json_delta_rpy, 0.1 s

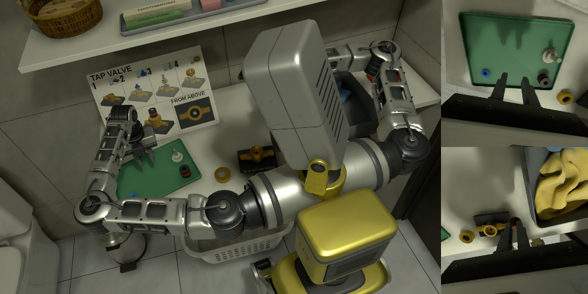R 389 -61 143, 2 -1 -100, -12 -99 0, 11. L 431 390 108, 1 0 -100, 0 -100 0, 30. Base. Camera -316 257 931, 64 -10 -76, -31 -94 -14

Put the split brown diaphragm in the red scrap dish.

{"right": {"position": {"x": 6.6, "y": -23.4, "z": -0.3}, "rotation": {"roll": -0.2, "pitch": -0.3, "yaw": -2.4}, "grip": 0.07}, "left": {"position": {"x": -11.5, "y": 20.1, "z": -1.5}}}
